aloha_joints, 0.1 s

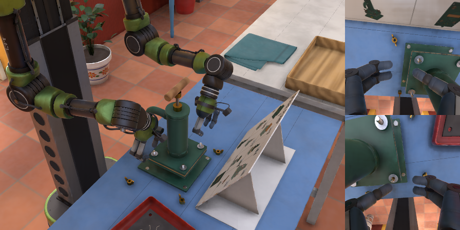R joints -10 -10 109 42 -87 105, 397 -84 869, 1 6 -100, -5 -100 -6, 37, tips 0 -28 130, 12 27 131, -12 27 131. L joints -6 7 91 41 -92 101, 506 98 875, 0 -2 -100, 0 -100 2, 37, tips 0 28 130, 12 -27 131, -12 -27 131. Torso joints 710. Base. Camera 928 -741 1737, -42 64 -64, 84 54 -1
[-0.111, 0.121, 1.597, 0.715, -1.608, 1.755, 0.30, 0.000, 0.028, 0.130, 0.012, -0.027, 0.131, -0.012, -0.027, 0.131, -0.172, -0.181, 1.896, 0.730, -1.519, 1.827, 0.29, 0.000, -0.028, 0.130, 0.012, 0.027, 0.131, -0.012, 0.027, 0.131, 0.710, 0.000, 0.000, 0.000]

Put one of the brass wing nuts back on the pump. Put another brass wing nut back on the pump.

[-0.055, -0.027, 1.751, 0.735, -1.666, 1.699, 0.30, 0.000, 0.028, 0.130, 0.012, -0.027, 0.131, -0.012, -0.027, 0.131, -0.051, -0.139, 1.813, 0.741, -1.495, 1.784, 0.30, 0.000, -0.028, 0.130, 0.012, 0.026, 0.130, -0.012, 0.027, 0.131, 0.710, 0.000, 0.000, 0.000]
